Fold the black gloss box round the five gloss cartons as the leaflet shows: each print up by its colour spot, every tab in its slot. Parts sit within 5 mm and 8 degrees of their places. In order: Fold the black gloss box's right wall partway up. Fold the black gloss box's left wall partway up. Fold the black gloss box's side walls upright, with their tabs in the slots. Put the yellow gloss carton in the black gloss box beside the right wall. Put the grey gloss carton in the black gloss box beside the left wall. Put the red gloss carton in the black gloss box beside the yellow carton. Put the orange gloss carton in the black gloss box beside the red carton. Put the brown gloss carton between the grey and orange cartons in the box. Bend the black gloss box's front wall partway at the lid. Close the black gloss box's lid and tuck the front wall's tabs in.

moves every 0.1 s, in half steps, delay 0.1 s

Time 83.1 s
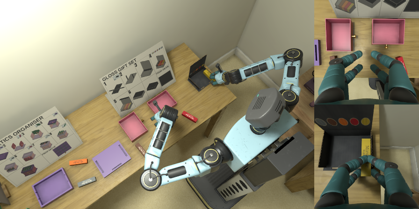C566 R582868463464582545578500562000t519497630i519507631m481515630r481482630e674799449 L497836383479594528581501559018t519517631i519483631m481483631r481517631e488793295

hold
Rt500517488i500470479m500471483r500530484
Rt500502496i500487491m500485493r500517493
Rt500485501i500509499m500503500r500500499
Rt500480502i500519501m500509501r500494501
Rm500509501r500493501
Rm500508500r500494501
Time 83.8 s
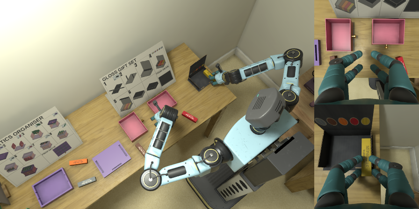C566 R582868463464582545578500562028t519477631i519521631m481523631r481476631e674799449 L497836383479594528581501559018t519517631i519483631m481483631r481517631e488793295

Rm500503500r500497500
Ri500502500r500499500
Rm500499500r500501500
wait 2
R511498488
R520496480
R526494472
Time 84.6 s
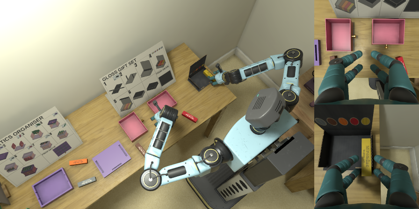C566 R583868462464582545578500562033t519476631i519525631m481525631r481476631e675799449 L497836383479594528581501559018t519517631i519483631m481483631r481517631e488793295

R523492472
R508494469
R493498470
R477502473
R470502480
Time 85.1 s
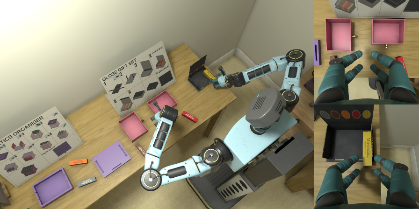C566 R585867457464582545578500562033t519476631i519525631m481525631r481476631e675799449 L497836383479594528581501559018t519517631i519483631m481483631r481517631e488793295

R472504494
R476504509
R480502520
R482500521
R485498521
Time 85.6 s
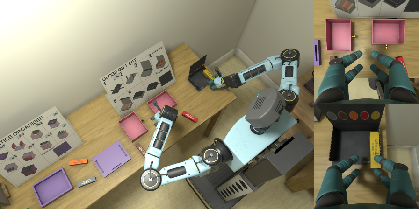C566 R579868457465582545578500562033t519476631i519525631m481525631r481476631e670800451 L497836383479594528581501559018t519517631i519483631m481483631r481517631e488793295

R487498518
R490498513
R494500508
R496500505
R500498500
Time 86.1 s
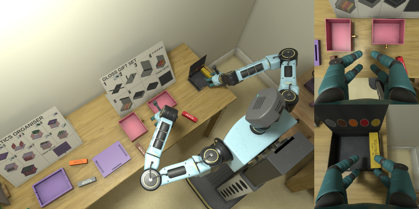C566 R577868460464582545578500562033t519476631i519525631m481525631r481476631e668800451 L497836383479594528581501559018t519517631i519483631m481483631r481517631e488793295

R508496489
R517492480
R516494482
R511496488
hold
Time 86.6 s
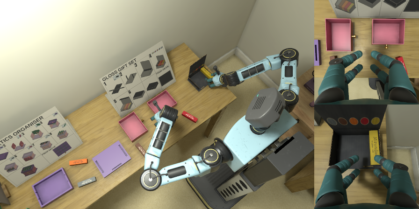C566 R578868458464582545578500562033t519476631i519525631m481525631r481476631e670800451 L497836383479594528581501559018t519517631i519483631m481483631r481517631e488793295

hold
hold
R505478496 L480504480502490501500t500513500i500488500m500488500r500513500
R512458497e517478498 L457508461503480502500i500487500m500487500
R533438502497502498500e540466490 L429512435505468504500
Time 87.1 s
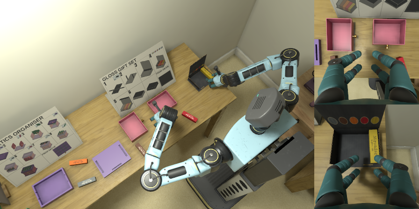C566 R579865458464582545578500562033t519476631i519525631m481525631r481476631e671799450 L495836381478594527578500562035t519526631i519475631m481475631r481525631e489793292

R554426510492502494500 L412516417505462506500m500495500
R579422521487504490500 L401518409507456508500
R597422530484504488500 L396520405506454509500
R608424535482504487500 L394522404504452508500
R614426537481504486500 L394522404503452510500
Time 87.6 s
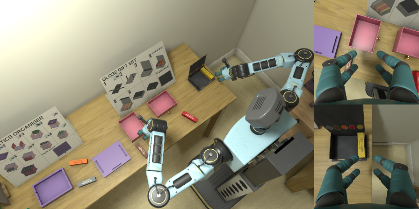C566 R594850462470587539580500560033t519476631i519525631m481525631r481476631e687792443 L475840364467591523557500582043t519530631i519470631m481470631r481530631e498790275

R613426539481504486500 L393524403503452510500
R608430535482504487500 L391522405503452510500
R590442529486504489500 L391522405503452510500e526496472
R566458522490502490500 L391522405502452511500
R540474513493502492500 L391522405502452511500
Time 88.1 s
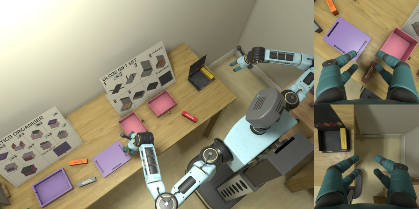C566 R615838468478593530581500558033t519476631i519525631m481525631r481476631e700791432 L451845344455588511524500597044t519530631i519470631m481470631r481530631e505788268

L393522406502452511500
L394522404500454510500
L393522403499454512500
L393522403499452512500
L393524406499452512500
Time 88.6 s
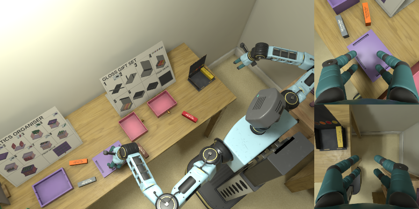C566 R616836469480594529581500558033t519476631i519525631m481525631r481476631e700791431 L431850327449586498496500600044t519530631i519470631m481470631r481530631e505788268

L395522407497452510500
L400520413497456510500
L416516428496462509500
L438512446497472508500
L464506468498482506500
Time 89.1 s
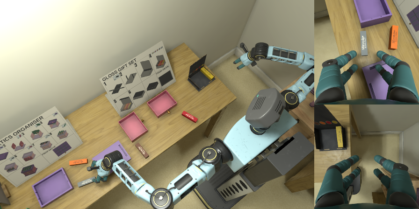C566 R616836469480594529581500558033t519476631i519525631m481525631r481476631e700791431 L412854310447583481468501595044t519530631i519470631m481470631r481530631e499790274

L482502484
hold
hold
hold
hold
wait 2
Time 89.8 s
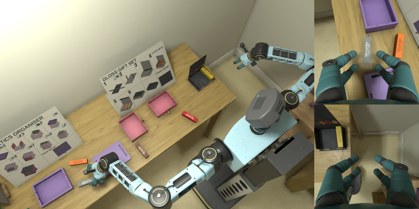C566 R616836469480594529581500558033t519476631i519525631m481525631r481476631e700791431 L409854308446582479464501593044t519530631i519470631m481470631r481530631e498791275

L503498502
hold
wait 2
L495512496
L488528496
L480546493
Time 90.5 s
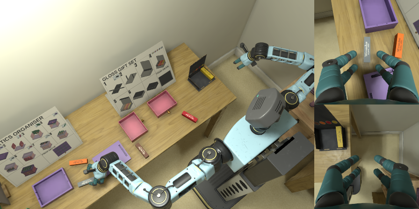C566 R616836469480594529581500558033t519476631i519525631m481525631r481476631e700791431 L409855308446582479464501593044t519530631i519470631m481470631r481530631e498791276

L476558492
L478560493
L485554494
L491540496
L497526498
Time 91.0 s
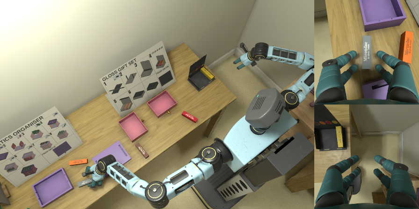C566 R616836469480594529581500558033t519476631i519525631m481525631r481476631e700791431 L405866307447582479464501593044t519530631i519470631m481470631r481530631e495794281

L498514499
hold
hold
hold
hold
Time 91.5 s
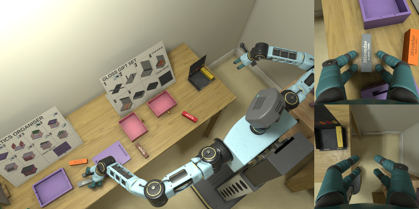C566 R616836469480594529581500558033t519476631i519525631m481525631r481476631e700791431 L404869307446582479464501593044t519530631i519470631m481470631r481530631e494795281

Lt500495500i500505500m500505500r500495500
hold
Li500505500m500505500r500495500
Lt500496500i500505500m500505500r500495500
Lt500496500i500505500m500505500r500495500
Lt500496500i500505500m500505500r500495500
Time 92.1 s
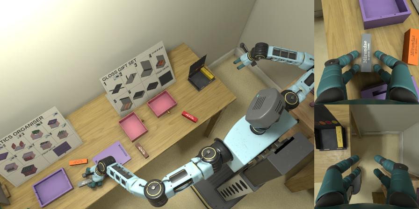C566 R616836469480594529581500558033t519476631i519525631m481525631r481476631e700791431 L404869307446582479464501593030t519523631i519477631m481478631r481522631e494795281

Lt500496500i500505500m500505500r500495500
Lt500496500i500505500m500505500r500495500
Lt500496500i500505500m500505500r500495500
Lt500496500i500505500m500500499r500500499
Lt500496500i500505500m500500499r500500499
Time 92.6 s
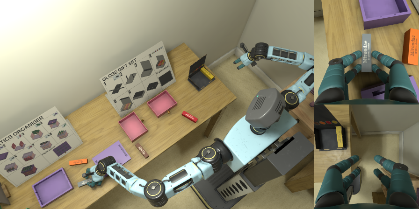C566 R616836469480594529581500558033t519476631i519525631m481525631r481476631e700791431 L404869307446582479464501593018t519517631i519484631m481481632r481519632e494795281

Lt500496500i500505500
Lt500496500i500505500
Lt500496500i500505500m500500501
Lt500496500i500505500m500500501r500500501
Lt500496500i500505500m500501500r500500501
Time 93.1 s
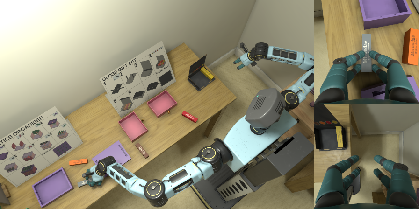C566 R616836469480594529581500558033t519476631i519525631m481525631r481476631e700791431 L404869307446582479464501593003t519510631i519491631m481480632r481519631e494795281

Lt500496500i500505500m500500499r500501500
Lt500496500i500503500r500500499
Lt500499500i500503499m500505499r500495499
Lt500491495i500514492m500517494r500483494
Lt500484490i500526483m500528487r500471487
Lt500478487i500533476m500535480r500464480
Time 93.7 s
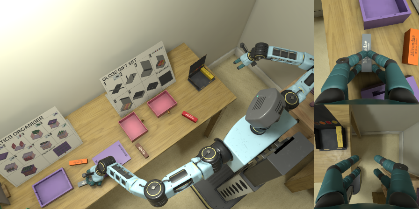C566 R616836469480594529581500558033t519476631i519525631m481525631r481476631e700791431 L404869307446582479464501593000t519506630i519496630m481483631r481517631e494795281

Lm500535480
Lt500480488
Lr500466480
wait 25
L503488500
L503470500
L506448502500502500500
L511426508
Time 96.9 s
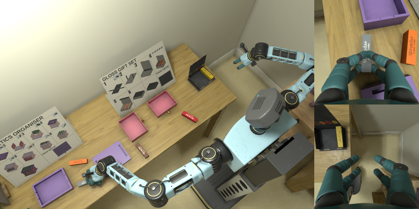C566 R616836469480594529581500558033t519476631i519525631m481525631r481476631e700791431 L404865307446582479464501593000t519506630i519496630m481483630r481516631e495794280

L531420525500508500500
L557432550500514500500
L582448571500518500500e525486463
L598460585500522500500e522490467
L605468590500522500500e521494475
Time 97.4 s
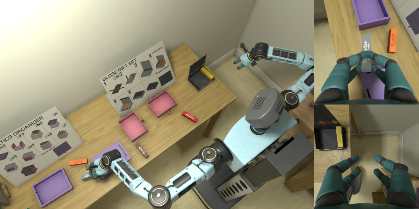C566 R616836469480594529581500558033t519476631i519525631m481525631r481476631e700791431 L415853317444582484473501596000t519506630i519496630m481483630r481516631e499790274

L608474593500524500500e514496481
L610480594501524498500
L610484594501524498500
L610488594501524498500
L613492593501526498500
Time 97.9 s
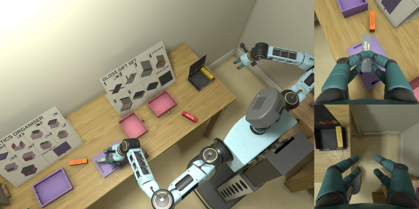C566 R616836469480594529581500558033t519476631i519525631m481525631r481476631e700791431 L436849336442581493489500599000t519506630i519496630m481483630r481516631e501790272

L614498595501526498500
L611500595500526500500
L610502597500526500500
L610502594500524497500
L610502594500524497500
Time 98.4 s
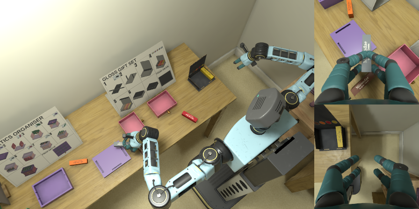C566 R616836469480594529581500558033t519476631i519525631m481525631r481476631e700791431 L458849355442581503506501600000t519506630i519496630m481483630r481516631e496791278

L611500592501524498500
L610498594500526500500
L610498594500526500500e459524589
L610500594501526498500
L610500594501526498500
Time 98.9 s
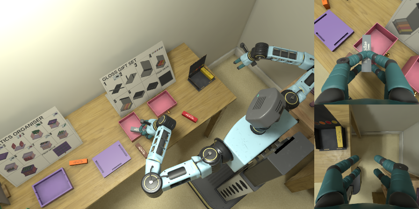C566 R616836469480594529581500558033t519476631i519525631m481525631r481476631e700791431 L480849374444582513523501597000t519506630i519496630m481483630r481516631e489797294

L610500594500524500500
L610500594500524500500
L610498594500524500500
L610498594501526498500
L609500595501526498500
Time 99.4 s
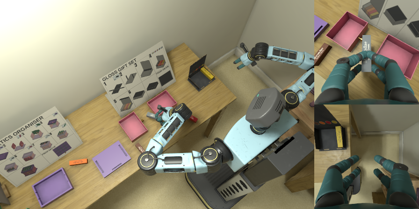C566 R616837469480594529581500558033t519476631i519525631m481525631r481476631e700791431 L501849393446582522539501592000t519506630i519496630m481483630r481516631e486803319

L609500595501526498500e522514628
L610502594503526500500e534498632
L610500594503526500500e539484626
L608502593502526501500
L607502591500526500500
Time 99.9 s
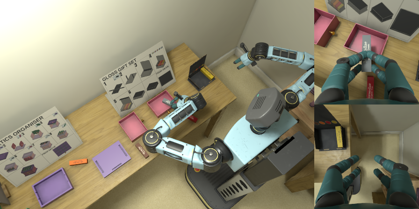C566 R616837469480594529581500558033t519476631i519525631m481525631r481476631e700791431 L523849413451582531554501584000t519506630i519496630m481483630r481516631e492803345

L607506591501524498500
L607510591501524498500
L607514591503526500500
L607518591503526500500
L606522589503526500500
